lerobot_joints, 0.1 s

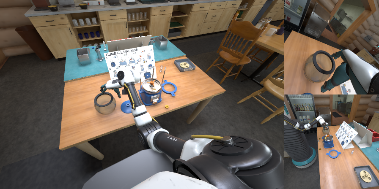R joints 33 -6 88 36 -86 -49, 582 -49 155, 13 22 -97, 50 82 26, 96, tips 15 -12 123, 24 104 125, 6 106 125, -10 40 66, -22 39 60. Torso joints 335. Base. Head -25 48. Camera 85 -35 711, 57 -28 -77, -42 -91 2
{"j1.pos": 32.9, "j2.pos": -6.5, "j3.pos": 87.9, "j4.pos": 35.9, "j5.pos": -85.9, "j6.pos": -48.6, "grip.pos": 100, "thumb_x.pos": 15.2, "thumb_y.pos": -12.2, "thumb_z.pos": 123.0, "index_x.pos": 24.0, "index_y.pos": 104.0, "index_z.pos": 124.9, "middle_x.pos": 5.9, "middle_y.pos": 105.5, "middle_z.pos": 125.4, "ring_x.pos": -9.9, "ring_y.pos": 40.2, "ring_z.pos": 65.8, "little_x.pos": -21.6, "little_y.pos": 39.0, "little_z.pos": 59.6, "t1.pos": 335.2, "forward.pos": 0.0, "left.pos": 0.0, "turn_left.pos": 0.0, "pan.pos": -24.9, "tilt.pos": 48.0}

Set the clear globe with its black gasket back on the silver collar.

{"j1.pos": 31.9, "j2.pos": -6.9, "j3.pos": 88.4, "j4.pos": 35.5, "j5.pos": -85.6, "j6.pos": -48.9, "grip.pos": 82, "thumb_x.pos": 15.2, "thumb_y.pos": 1.9, "thumb_z.pos": 124.7, "index_x.pos": 23.9, "index_y.pos": 92.7, "index_z.pos": 125.7, "middle_x.pos": 5.9, "middle_y.pos": 93.1, "middle_z.pos": 125.4, "ring_x.pos": -9.9, "ring_y.pos": 40.4, "ring_z.pos": 65.7, "little_x.pos": -21.1, "little_y.pos": 39.1, "little_z.pos": 59.1, "t1.pos": 335.2, "forward.pos": 0.0, "left.pos": -0.1, "turn_left.pos": 0.0, "pan.pos": -24.8, "tilt.pos": 48.1}
